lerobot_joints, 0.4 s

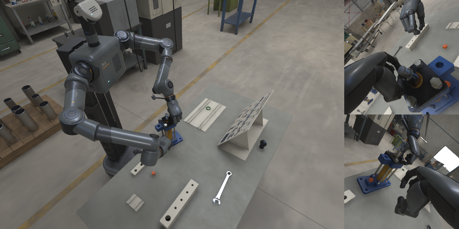R joints 52 75 -66 79 146 -63 -91, 548 -295 974, 2 28 -96, 11 95 28, 11, tips 17 27 107, 26 66 109, 6 44 75, -13 40 66. L joints 71 38 -89 105 39 -47 60, 536 -95 982, 2 -2 -100, -74 68 -3, 0, tips 17 -36 105, 25 -59 106, 6 -44 72, -13 -40 64. Torso joints 759. Base. Camera 827 -845 1839, -26 66 -70, 95 32 -6
{"right_j1.pos": 51.7, "right_j2.pos": 74.8, "right_j3.pos": -65.5, "right_j4.pos": 79.5, "right_j5.pos": 146.0, "right_j6.pos": -63.0, "right_j7.pos": -91.2, "right_grip.pos": 12, "right_thumb_x.pos": 17.4, "right_thumb_y.pos": 27.2, "right_thumb_z.pos": 107.3, "right_index_x.pos": 25.7, "right_index_y.pos": 65.8, "right_index_z.pos": 108.8, "right_middle_x.pos": 5.6, "right_middle_y.pos": 44.0, "right_middle_z.pos": 75.1, "right_ring_x.pos": -13.1, "right_ring_y.pos": 40.0, "right_ring_z.pos": 66.4, "left_j1.pos": 71.0, "left_j2.pos": 37.7, "left_j3.pos": -88.6, "left_j4.pos": 105.2, "left_j5.pos": 38.8, "left_j6.pos": -47.0, "left_j7.pos": 60.0, "left_grip.pos": 0, "left_thumb_x.pos": 16.6, "left_thumb_y.pos": -35.9, "left_thumb_z.pos": 104.6, "left_index_x.pos": 25.1, "left_index_y.pos": -58.6, "left_index_z.pos": 106.4, "left_middle_x.pos": 5.6, "left_middle_y.pos": -43.6, "left_middle_z.pos": 72.2, "left_ring_x.pos": -13.2, "left_ring_y.pos": -40.2, "left_ring_z.pos": 64.1, "t1.pos": 759.2, "forward.pos": 0.0, "left.pos": 0.0, "turn_left.pos": 0.0}

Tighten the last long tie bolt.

{"right_j1.pos": 51.7, "right_j2.pos": 74.8, "right_j3.pos": -65.5, "right_j4.pos": 79.4, "right_j5.pos": 146.0, "right_j6.pos": -63.0, "right_j7.pos": -91.2, "right_grip.pos": 12, "right_thumb_x.pos": 17.4, "right_thumb_y.pos": 27.1, "right_thumb_z.pos": 107.4, "right_index_x.pos": 26.3, "right_index_y.pos": 66.1, "right_index_z.pos": 108.4, "right_middle_x.pos": 5.6, "right_middle_y.pos": 44.3, "right_middle_z.pos": 74.8, "right_ring_x.pos": -13.3, "right_ring_y.pos": 39.9, "right_ring_z.pos": 66.1, "left_j1.pos": 71.2, "left_j2.pos": 37.9, "left_j3.pos": -88.9, "left_j4.pos": 104.9, "left_j5.pos": 39.8, "left_j6.pos": -45.2, "left_j7.pos": 57.8, "left_grip.pos": 1, "left_thumb_x.pos": 19.7, "left_thumb_y.pos": -47.3, "left_thumb_z.pos": 100.5, "left_index_x.pos": 24.2, "left_index_y.pos": -47.8, "left_index_z.pos": 101.7, "left_middle_x.pos": 5.6, "left_middle_y.pos": -43.7, "left_middle_z.pos": 67.7, "left_ring_x.pos": -13.2, "left_ring_y.pos": -40.1, "left_ring_z.pos": 59.9, "t1.pos": 759.1, "forward.pos": 0.0, "left.pos": 0.0, "turn_left.pos": 0.0}
